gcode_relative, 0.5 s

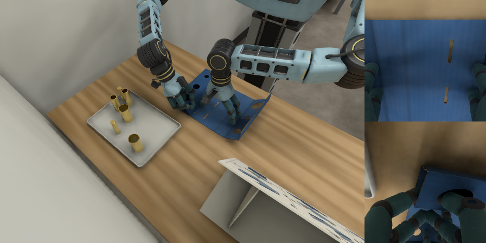R 494 -41 32, -13 48 -87, -97 -26 0, 0, tips 19 -4 129, 19 7 129, -19 6 130, -19 -4 131. L 432 55 22, 1 12 -99, 0 -99 -12, 112, tips 18 66 131, 19 -66 131, -19 -66 131, -19 66 131. Base. Camera 840 243 594, -41 -38 -83, -63 77 -3

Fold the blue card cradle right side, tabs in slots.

T1 G91 G1 X1.7 Y-5.2 Z8.4
T1 M100 (thumb) -0.1 8.5 -7.6
T1 M100 (index) 0.0 -11.4 -13.5
T1 M100 (middle) 0.0 -10.8 -13.7
T1 M100 (ring) 0.0 10.6 -13.7
T2 G91 G1 X-0.1 Y-1.2 Z-1.6 A0.2 B0.1 C0.1 S111.7
T2 M100 (thumb) 0.9 0.1 -0.9
T2 M100 (ring) 0.0 -1.2 0.8
